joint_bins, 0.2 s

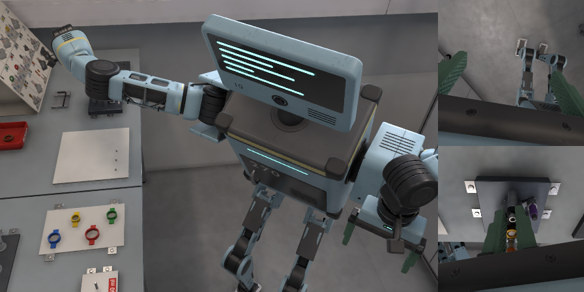R joints 138 59 81 59 67 93 96, 57 -803 87, -14 16 -98, -57 -82 -5, 13. L joints 31 128 30 129 -43 85 -133, 319 292 244, 0 0 -100, 0 -100 0, 110. Torso joints 367. Base. Camera 909 260 951, -65 -38 -66, -53 85 3

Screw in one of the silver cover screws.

132 125 129 131 124 124 76 0 128 128 128 128 128 128 128 255 128 128 128 128
